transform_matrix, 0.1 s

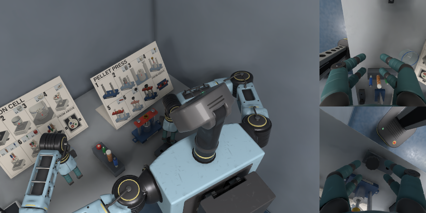R 369 -82 93, 0 0 -100, -71 70 0, 50, tips 19 -33 131, 19 33 131, -19 33 131, -19 -33 131. L 331 381 202, 0 0 -100, 97 26 0, 30, tips 19 23 131, 19 -23 131, -19 -23 131, -19 23 131. Base. Camera -254 312 1165, 57 -31 -76, -48 -88 0
right matrix: -0.702 -0.713 0.000 0.369 -0.713 0.702 -0.001 -0.082 0.001 0.000 -1.000 0.093; gripper: 0.050; thumb: 0.019 -0.033 0.131; index: 0.019 0.033 0.131; middle: -0.019 0.033 0.131; ring: -0.019 -0.033 0.131
left matrix: -0.258 0.966 0.003 0.331 0.966 0.258 0.000 0.381 -0.001 0.003 -1.000 0.202; gripper: 0.030; thumb: 0.019 0.023 0.131; index: 0.019 -0.023 0.131; middle: -0.019 -0.023 0.131; ring: -0.019 0.023 0.131
base: 0.000 0.000 0.000

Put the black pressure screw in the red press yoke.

right matrix: -0.703 -0.711 0.000 0.371 -0.711 0.703 -0.001 -0.082 0.000 0.000 -1.000 0.082; gripper: 0.049; thumb: 0.019 -0.032 0.131; index: 0.019 0.032 0.131; middle: -0.019 0.032 0.130; ring: -0.019 -0.032 0.131
left matrix: -0.258 0.966 0.002 0.331 0.966 0.258 0.002 0.381 0.001 0.003 -1.000 0.202; thumb: 0.019 0.024 0.131
